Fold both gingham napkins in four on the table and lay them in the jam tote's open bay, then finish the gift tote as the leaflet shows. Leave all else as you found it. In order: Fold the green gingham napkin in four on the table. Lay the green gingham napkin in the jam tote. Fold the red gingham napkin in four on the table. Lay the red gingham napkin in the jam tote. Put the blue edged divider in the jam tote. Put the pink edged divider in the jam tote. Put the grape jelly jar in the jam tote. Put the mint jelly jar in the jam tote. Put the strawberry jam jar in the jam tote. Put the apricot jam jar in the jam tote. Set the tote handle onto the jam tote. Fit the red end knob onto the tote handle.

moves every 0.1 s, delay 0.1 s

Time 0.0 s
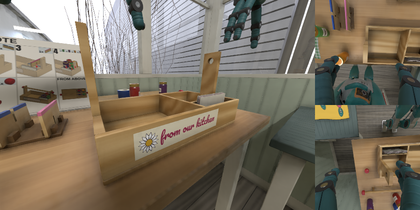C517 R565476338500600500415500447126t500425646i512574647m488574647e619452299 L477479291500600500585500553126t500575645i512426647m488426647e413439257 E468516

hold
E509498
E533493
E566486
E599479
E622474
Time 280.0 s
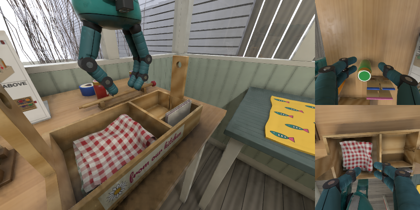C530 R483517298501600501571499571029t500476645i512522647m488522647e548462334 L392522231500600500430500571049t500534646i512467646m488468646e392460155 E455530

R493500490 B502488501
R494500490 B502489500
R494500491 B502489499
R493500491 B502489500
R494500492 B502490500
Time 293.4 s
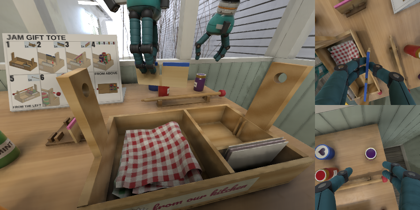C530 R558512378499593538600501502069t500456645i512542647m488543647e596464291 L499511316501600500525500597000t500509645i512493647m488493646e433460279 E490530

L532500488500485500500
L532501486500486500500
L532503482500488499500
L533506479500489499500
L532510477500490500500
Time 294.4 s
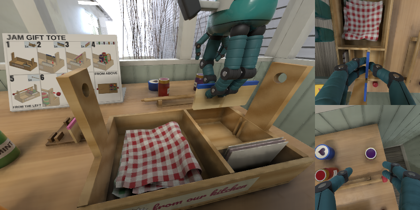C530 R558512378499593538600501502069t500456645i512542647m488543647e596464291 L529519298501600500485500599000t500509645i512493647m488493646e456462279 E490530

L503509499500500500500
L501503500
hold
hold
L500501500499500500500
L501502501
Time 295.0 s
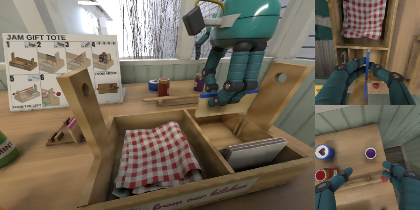C530 R558511378499593538600501502069t500456645i512542647m488543647e596464291 L531523298501600500484500599000t500509645i512493647m488493646e458464279 E490530

L502503501498500500500
L503505501498499500500
L503505502497499500500
L503505502497499500500
L503505502497499500500
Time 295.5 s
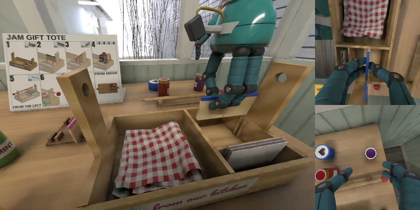C530 R558512378499593538600501502069t500456645i512542647m488543647e596464291 L532525298501600496483504599000t500509645i512493647m488493646e460466279 E490530

L503505502
L502504502498500500500
L502503501
hold
hold
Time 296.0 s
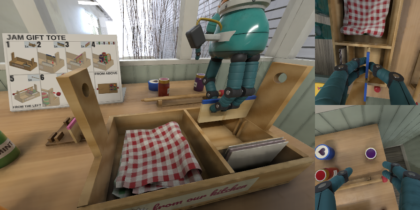C530 R558512378499593538600501502069t500456645i512542647m488543647e596464291 L533527299501600492482508598000t500509645i512493647m488493646e463468278 E490530

hold
L499501501
L499504501
L500506500
L501505499
L500505499
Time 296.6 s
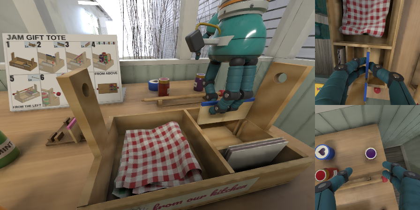C530 R558512378499593538600501502069t500456645i512542647m488543647e596464291 L533529299501600492482508598000t500509645i512493647m488493646e463468278 E490530

L500505500
L500505500
L500505500
L500505500
L500506500
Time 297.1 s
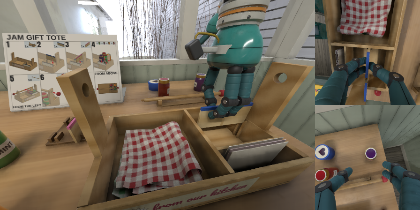C530 R558512378499593538600501502069t500456645i512542647m488543647e596464291 L533531299501600492482508598000t500509645i512493647m488493646e463470278 E490530

L500506500
L500506500
L500506500
L500506500
L500505500
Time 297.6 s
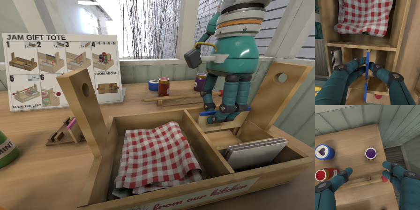C530 R558512378499593538600501502069t500456645i512542647m488543647e596464291 L533535299501600492482508598000t500509645i512493647m488492646e463472278 E490530

L500505500
L500505500
L500505500
L499505500
L499506500
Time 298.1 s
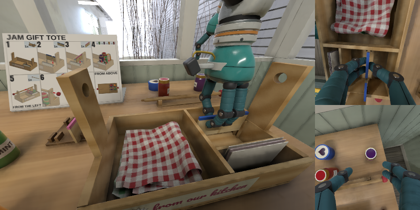C530 R558512378499593538600501502069t500456645i512542647m488543647e596464291 L533538299501600492482508598000t500509645i512493647m488492646e463473278 E490530

L499506500
L499505500
L499505501
L500506501
L500506500t500479489m500518491
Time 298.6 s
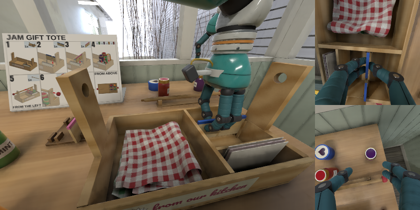C530 R558512378499593538600501502069t500456645i512542647m488543647e596464291 L533540299501600492482508598000t500509645i512493647m488492646e463475278 E490530

L500506500
L500506500
L500506500
L500504499
L500500500
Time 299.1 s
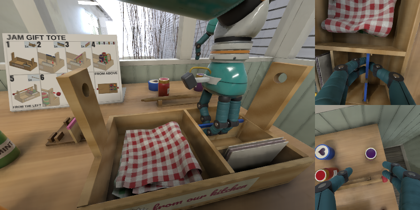C530 R558512378499593538600501502069t500456645i512542647m488543647e596464291 L533544299501600492482508598000t500509645i512493647m488493646e463476278 E490530

hold
hold
hold
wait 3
L500501499
L500502499
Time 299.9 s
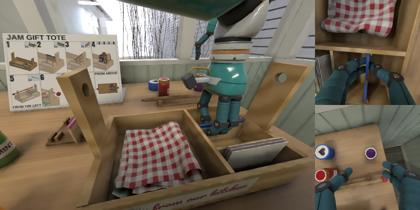C530 R558512378499593538600501502069t500456645i512542647m488543647e596464291 L533544299501600492482508598000t500509645i512493647m488493646e463476278 E490530

L500503500
hold
hold
L500504499
hold
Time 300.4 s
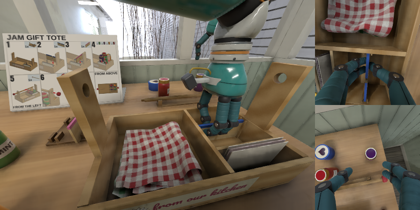C530 R558512378499593538600501502069t500456645i512542647m488543647e596464291 L533544299501600492482508598000t500509645i512493647m488493646e463477278 E490530

hold
L500500500
hold
hold
hold
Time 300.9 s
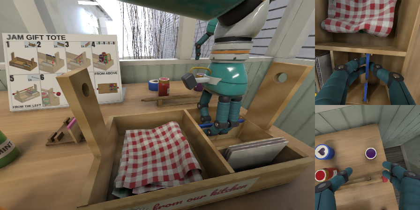C530 R558512378499593537600501502069t500456645i512542647m488543647e596464291 L533543299501600492482508598000t500509645i512493647m488493646e463476278 E490530

Lt500480489i500518491m500517491
Lt500490495i500509496m500508496
Lt500501500i500500501m500500501
Lt500502500i500498500m500498500
Lt500502500i500497500m500497500
Lt500503499i500496499m500496499
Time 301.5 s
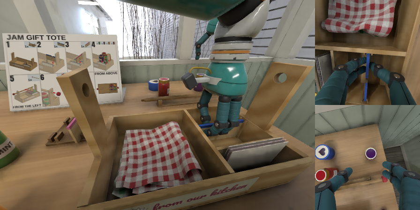C530 R558511378499593538600501502069t500456645i512542647m488543647e596464291 L533543299501600492482508598003t500511645i512492647m488491647e463476278 E490530

Lt500508500i500491500m500492500
Lt500507500i500492500
hold
hold
Lm500499500
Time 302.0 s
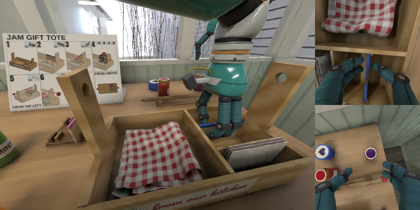C530 R558511378499593538600501502069t500456645i512542647m488543647e596464291 L533544299501600492482508598019t500519645i512483647m488483646e463476278 E490530

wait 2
L500498500
L500494501
L500487501
L500481501m500499500
L499478502500503501500
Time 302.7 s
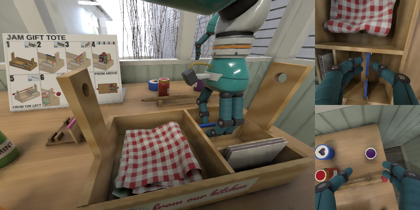C530 R558511378499593538600501502069t500456645i512542647m488543647e596464291 L533541299501600492482508598020t500519645i512482647m488482646e463475278 E490530

L497478503499506501500t500501500
L496478504499507500500i500499500
L495479505500507500500
L497483504500506500500
L498489503500504500500
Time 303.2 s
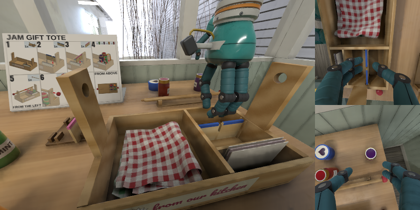C530 R558512378499593538600501502069t500456645i512542647m488543647e596464291 L532529301499600492492508599021t500520645i512481647m488482646e463468278 E490530

L498495501
hold
L500500500
hold
L500500501500501500500
L495499503500503500500
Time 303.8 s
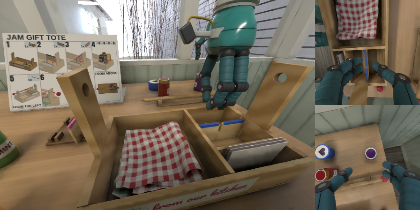C530 R558512378499593538600501502069t500456645i512542647m488543647e596464291 L531526302499600492496508600022t500520645i512481647m488482646e462466279 E490530

L490497505501505500500m500499500
L484494508502508499500
L480492510502511499500
L476491512502513499500
L473491513502515499500i500499500
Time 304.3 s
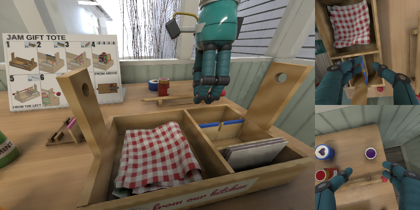C530 R558511378499593538600501502069t500456645i512542647m488543647e596464291 L525523305499600494508506600022t500520645i512481647m488481647e456465280 E490530

L471492512502516500500
L471493511502516500500
L471495511502515499500
L471497510502515499500
L472499510501516500500
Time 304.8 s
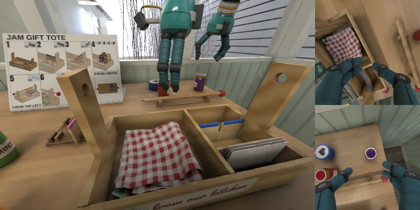C530 R558512378499593538600501502069t500456645i512542647m488543647e596464291 L509519312500600499537501593023t500520645i512480647m488481647e442463280 E490530

L472500510500516501500
L471501509499515501500
L470502508499515501500
L470502508500516501500
L469503508500516502500
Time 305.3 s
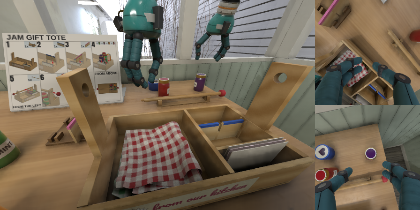C530 R558512378499593538600501502069t500456645i512542647m488543647e596464291 L493519318499600499562501578023t500520645i512480647m488481647e431463279 E490530

L470503507499516502500
L470503506499516501500
L470504505500515501500
L469506504500515501500
L468506502499516501500
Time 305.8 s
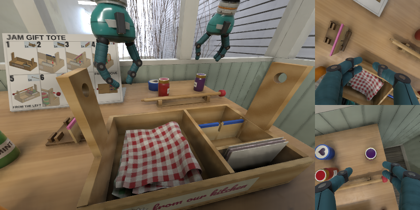C530 R558512378499593538600501502069t500456645i512542647m488543647e596464291 L477521322496600499583504556023t500520645i512480647m488481647e420464276 E490530

L466507501499516501500
L465510500499515502500
L465514498499513502500
L468517497499512501500
L471517497499511501500
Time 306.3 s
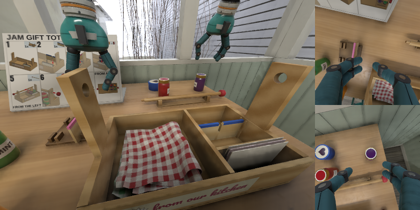C530 R558512378499593538600501502069t500456645i512542647m488543647e596464291 L458526322494600499595506531023t500520645i512480647m488481647e408466271 E490530

L477514498499508501500
L484510499499506501500
L492506499
hold
hold
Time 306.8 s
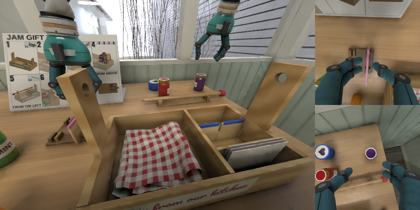C530 R558512378499593538600501502069t500456645i512542647m488543647e596464291 L447533321492600498598508517023t500520645i512480647m488481647e401468267 E490530

hold
L500502500
L500504500
L500508501
L500510501
L499512500
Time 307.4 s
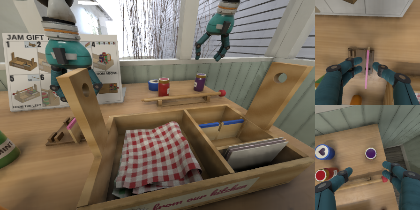C530 R558512378499593538600501502069t500456645i512542647m488543647e596464291 L447535321492600498598508517023t500520645i512480647m488481647e402469267 E490530

L499512500
L499512500
L499511500
L500509500
L500506501
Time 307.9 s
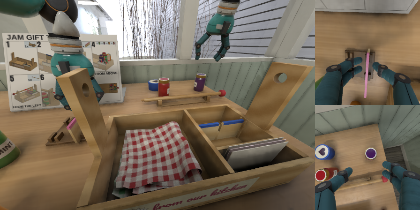C530 R558512378499593538600501502069t500456645i512542647m488543647e596464291 L447542321492600498598508517023t500520645i512480647m488481647e402473267 E490530

hold
L500501500
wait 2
Lt500497501i500505500m500504500
Lt500496501i500506500m500505500
Lt500496500i500506500m500505500
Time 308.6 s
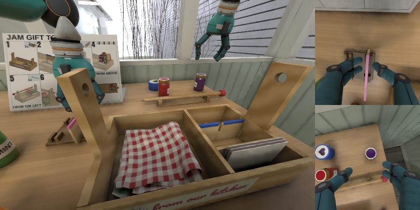C530 R558512378499593538600501502069t500456645i512542647m488543647e596464291 L447543322492600498598508517021t500520645i512481647m488481647e402474267 E490530

Lt500494500i500506500m500505500
Lt500494500i500506500m500505500
Lt500495500i500506500m500505500
Lt500494500i500506500m500505500
Lt500494500i500506500m500505500
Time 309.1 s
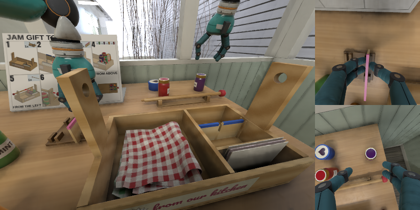C530 R558512378499593538600501502069t500456645i512542647m488543647e596464291 L447543322492600498598508517005t500511646i512490647m488489647e402474267 E490530

Lt500500499i500501499m500503500
Lt500491495i500508496m500507497
Lt500482490i500515492m500513493
Lt500476486i500519490m500517491
Lt500477487
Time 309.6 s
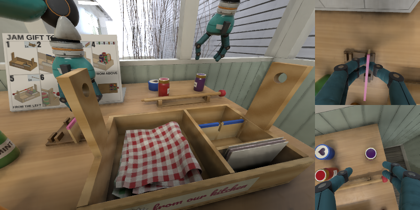C530 R558512378499593537600501502069t500456645i512542647m488543647e596464291 L447543322492600498598508517000t500509645i512493647m488492646e402474267 E490530

L500498500i500518491
L500493500t500478488
L500486500501500500500
L500479500
L502474500
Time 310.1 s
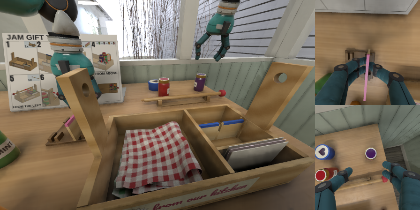C530 R558512378499593538600501502069t500456645i512542647m488543647e596464291 L447540322492600499598508517000t500509645i512493647m488492646e402472267 E490530

L510471501
L518470502
L527473504
L532479504
L534486503
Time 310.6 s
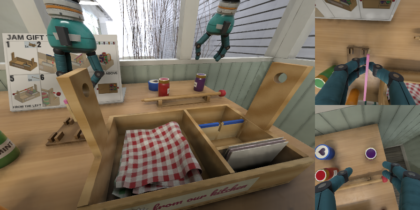C530 R558511378499593538600501502069t500456645i512542647m488543647e596464291 L454525322492600499598508517000t500509645i512493647m488492646e406465270 E490530

L534492503
L536495503
L539496503
L540496502
L539497500500501500500
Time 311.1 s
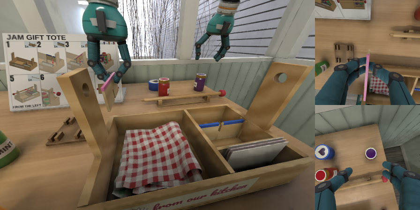C530 R558512378499593538600500502069t500456645i512542647m488543647e596464291 L474520324492600499598508517000t500509645i512493647m488492646e421463276 E490530

L538498499
L537499499
L537500498
L537500497
L537500494
